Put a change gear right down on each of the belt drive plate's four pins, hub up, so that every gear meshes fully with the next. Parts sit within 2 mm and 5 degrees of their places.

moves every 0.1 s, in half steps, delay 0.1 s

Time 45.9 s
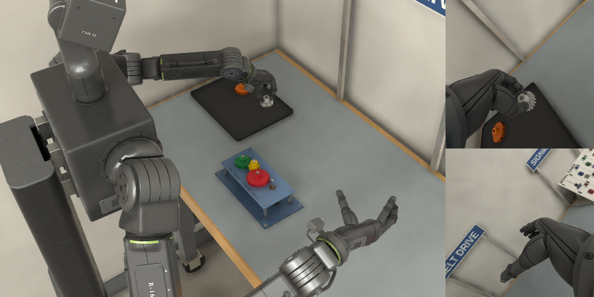C545 R554726437520498598598507480081t513490603i518589604m503589605r489590602l476588586e457758378 L513796597504600503412505453012t512473604i520448605m505449605r492466548l482465543e414748581

L496462371498536499500r500499499
L497470370500536500500
L498478368500538500500
L498486368499538502500
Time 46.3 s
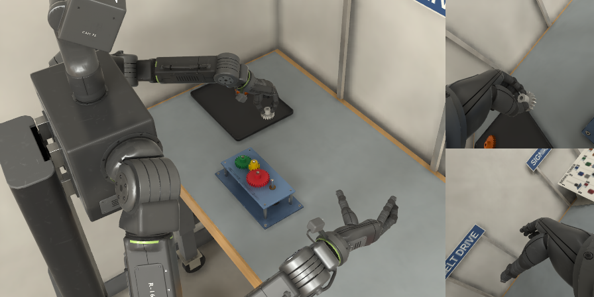C545 R554726437520498598598507480081t513490603i518589604m503589605r489590602l476588586e457758378 L513790575505600502404505472012t512473604i520448605m505449605r492465547l482465543e414750580

L500492366497538501500e521512485
L498496365497538501500
L500498366498538499500
L500498366498538499500
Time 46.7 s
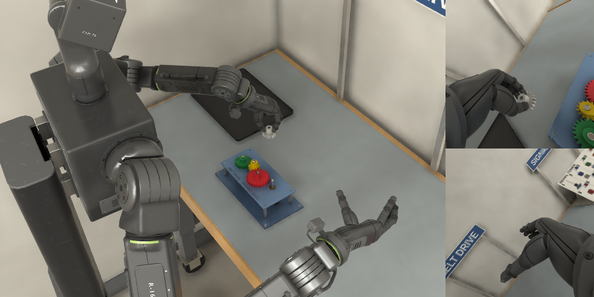C545 R554726437520498598598507480081t513490603i518589604m503589605r489590602l476588586e457758378 L513789552505600501400505494012t512473604i520448605m505449605r492465547l482465543e417753576

L498498368498536499500
L496498376499534502500
L497498386499532502500
L497506409500526500500
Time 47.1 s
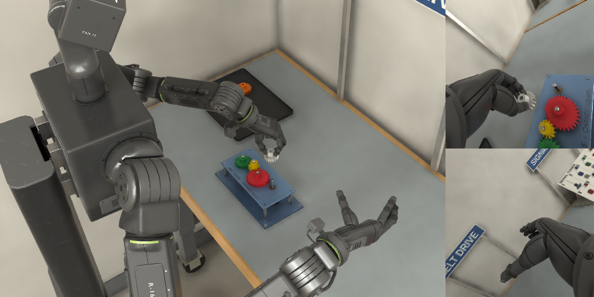C545 R554726437520498598598507480081t513490603i518589604m503589605r489590602l476588586e457758378 L513789530504600500401504515012t512473604i520448605m505449605r492465547l482465543e424756570

L498516438498518499500
L497520466498510499500
hold
hold
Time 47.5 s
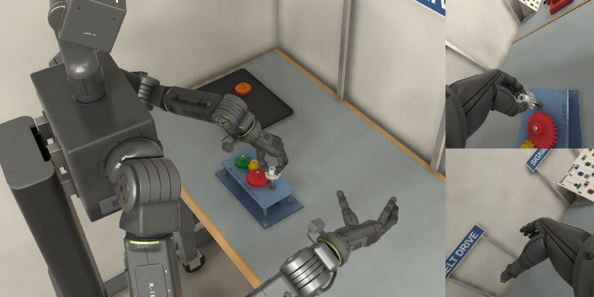C545 R554726437520498598598507480081t513490603i518589604m503589605r489590602l476588586e457758378 L513791519504600499403504525012t512473604i520448605m505449605r492465547l482465543e426758567

hold
L497500501
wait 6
L496500502
L496500502501496503500
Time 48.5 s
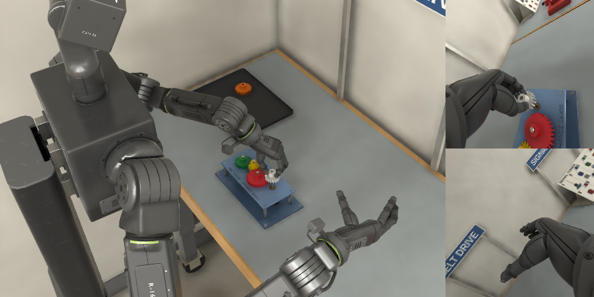C545 R554726437520498598598507480081t513490603i518589604m503589605r489590602l476588586e457758378 L513792519504600499403505525012t512473604i520448605m505449605r492465547l482465543e426758567

L496502502501494503500
L496502500500492504500
L496504500500490504500
L497508501501490505500
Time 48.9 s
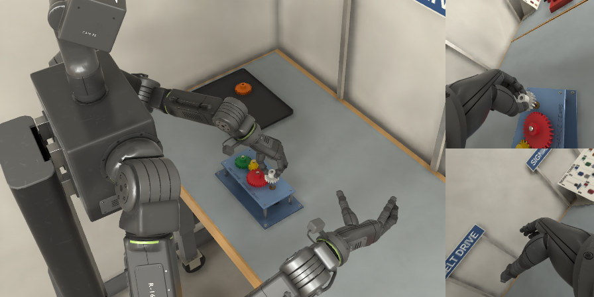C545 R554726437520498598598507480081t513490603i518589604m503589605r489590602l476588586e457758378 L512792519502600499402502521012t512473604i520448605m505449605r492465547l482465543e426759566

L498510499501492503500
L498512499502492501500
L497512501500492500500
L497514501
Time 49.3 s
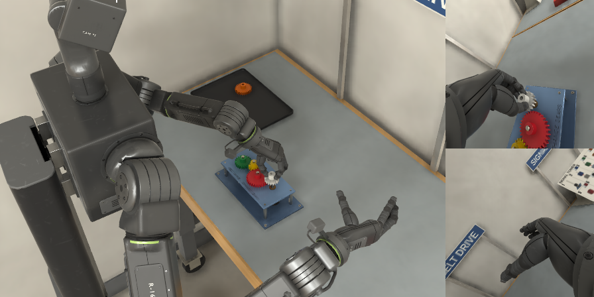C545 R554726437520498598598507480081t513490603i518589604m503589605r489590602l476588586e457758378 L512795519501600499401501516012t512473604i520448605m505449605r492465547l482465543e426760564

L497514501500498500500
L497514501
L497514501
L497514501
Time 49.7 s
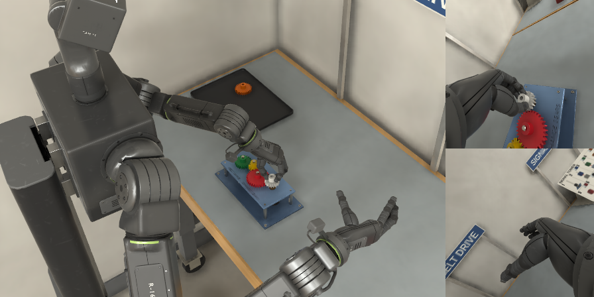C545 R554726437520498598598507480081t513490603i518589604m503589605r489590602l476588586e457758378 L512797519500600499401500515012t512473604i520448605m505449605r492465547l482465543e426761564

L497514501
L497514501
L496514502
L496514502
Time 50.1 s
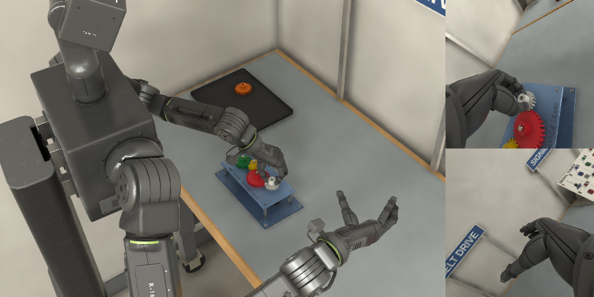C545 R554726437520498598598507480081t513490603i518589604m503589605r489590602l476588586e457758378 L512800519500600499401500515012t512473604i520448605m505449605r492465547l482465543e425761563

L497510501
hold
hold
Lt500492498i499504499m500504499r500499500
Lt500497500i500501500m500501500
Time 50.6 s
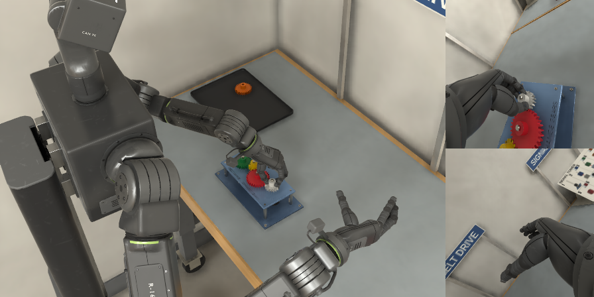C545 R554726437520498598598507480081t513490603i518589604m503589605r489590602l476588586e457758378 L512801519501600499401501515012t512473604i520448605m505449605r492465547l482465543e425762563

Lt500501500i500499500m500499500r500501500
Lt500501500i500499500m500499500r500501500
Lt500502500i500498500m500498500
Lt500503500i500498500m500498500
Lt500504500i500497500m500497500
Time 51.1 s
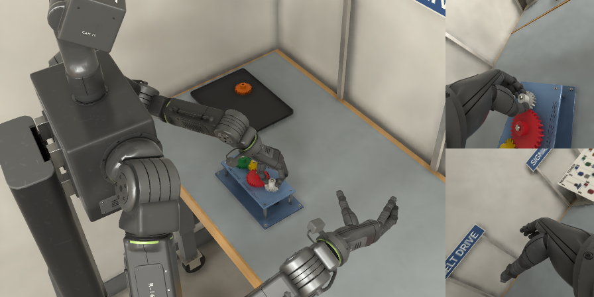C545 R554726437520498598598507480081t513490603i518589604m503589605r489590602l476588586e457758378 L512801519500600499401500515016t512475604i520445605m505446605r492465547l482465543e425762563

Li500497500
Li500497500
hold
L497496501
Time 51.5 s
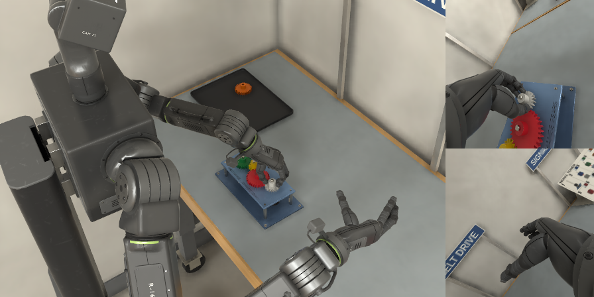C545 R554726437520498598598507480081t513490603i518589604m503589605r489590602l476588586e457758378 L512801519500600499401501515021t512477604i520443605m505444605r492465547l482465543e425762563

L497478501
L496454502501500498500
L491438506508500491500i500501500r500500502l500501502e505486519
L484432511517500484500r500501505l501502503
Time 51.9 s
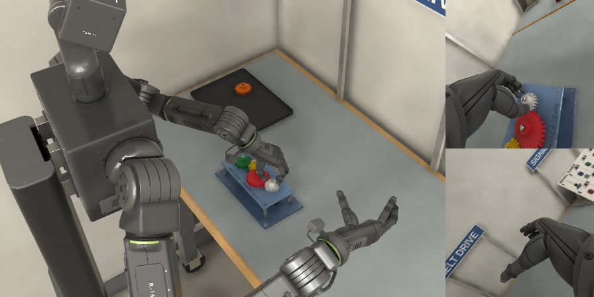C545 R554726437520498598598507480081t513490603i518589604m503589605r489590602l476588586e457758378 L512795519502600501401502515022t512478604i520442605m505444605r492465547l482465543e426761564

L477440514525500478500m500499500r500501504l501502505
L473448517530500474500l500500503
L472454518532500470500r500499503l500500503
L472458518532500470500
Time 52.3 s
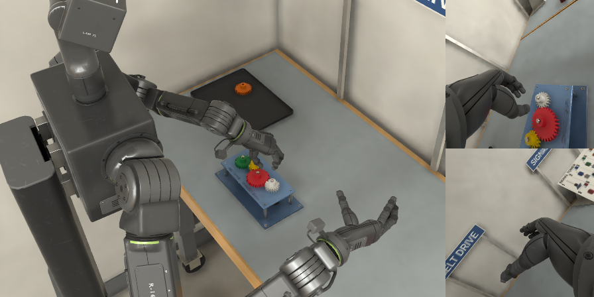C545 R554726437520498598598507480081t513490603i518589604m503589605r489590602l476588586e457758378 L509786523517597517402514516022t512478604i520443605m505443605r492466552l482467548e422760567

L473460517531500472500r500500503l500501502
L477464514526500476500l500500501
L480472514521500480500
L485478510517500484500
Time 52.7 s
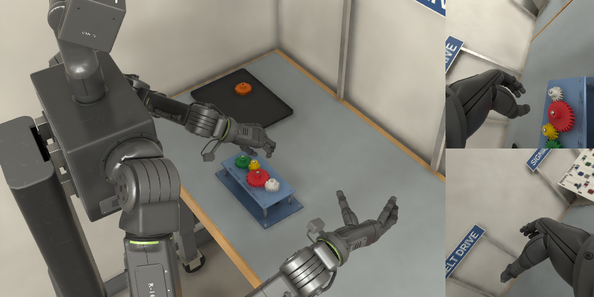C545 R554726437520498598598507480081t513490603i518589604m503589605r489590602l476588586e457758378 L506779526531590532405526519022t512478604i520443605m505443605r492466555l482467550e417760569

L490486505511500490500
hold
hold
hold
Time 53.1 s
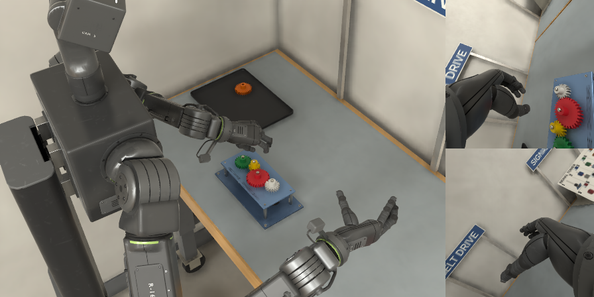C545 R554726437520498598598507480081t513490603i518589604m503589605r489590602l476588586e457758378 L505777526534587536406529521022t512478604i520443605m505443605r492466555l482467550e416760569

hold
hold
hold
hold
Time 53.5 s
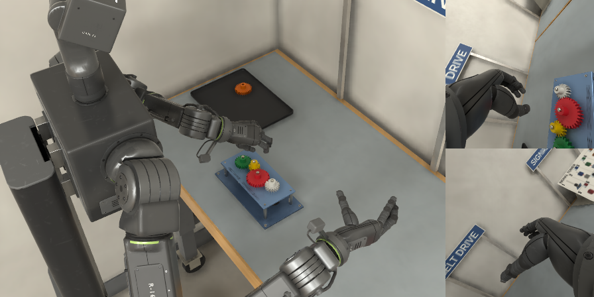C545 R554726437520498598598507480081t513490603i518589604m503589605r489590602l476588586e457758378 L505777526534587536406529521022t512478604i520443605m505443605r492466555l482467550e416760569

hold
hold
